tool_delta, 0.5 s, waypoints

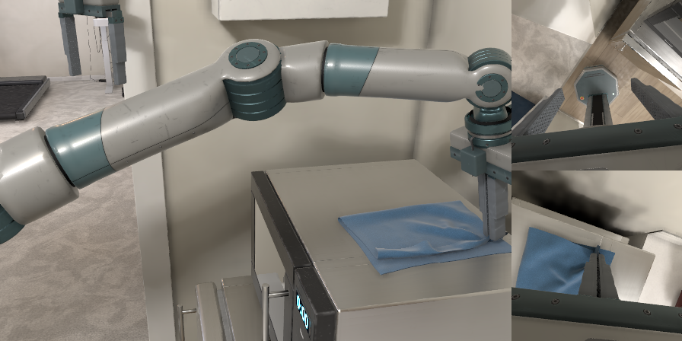R 386 415 730, 23 97 6, 36 -3 -93, 2. L -327 234 1053, 0 100 0, 83 0 -56, 128. Camera 442, 0 39 92, 100 0 0

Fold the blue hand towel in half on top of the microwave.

R499488502500500500498 L500500500500500500500
